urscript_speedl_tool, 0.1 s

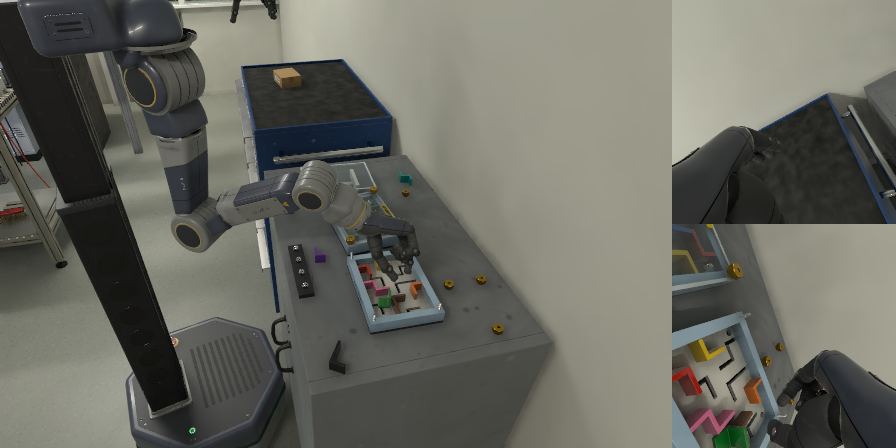R 122 561 601, 31 86 -41, 87 -8 49, 7, tips 15 31 124, 16 62 125, 6 43 74, -10 40 66, -22 39 59. L -233 260 1325, 0 100 0, -90 0 -45, 96, tips 15 12 123, 21 -106 124, 4 -106 125, -13 -107 122, -28 -104 102. Base. Camera 643, 0 60 80, 100 0 0

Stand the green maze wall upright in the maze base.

speedl(in_tool([0.000, -0.025, 0.000, 0.20, -0.28, 0.45]), a=5) # right
rq_move(236) # right
set_thumb([0.000, 0.000, 0.000]) # right
set_index([0.000, 0.000, 0.000]) # right
set_middle([0.000, 0.000, 0.000]) # right
set_ring([0.000, 0.000, 0.000]) # right
set_little([0.000, 0.000, 0.000]) # right
speedl(in_tool([0.000, 0.000, 0.000, 0.00, 0.00, 0.00]), a=5) # left
rq_move(0) # left
set_thumb([0.000, 0.000, 0.000]) # left
set_index([0.000, 0.000, 0.000]) # left
set_middle([0.000, 0.000, 0.000]) # left
set_ring([0.000, 0.000, 0.000]) # left
set_little([0.000, 0.000, 0.000]) # left
set_base([0.000, 0.000, 0.00])
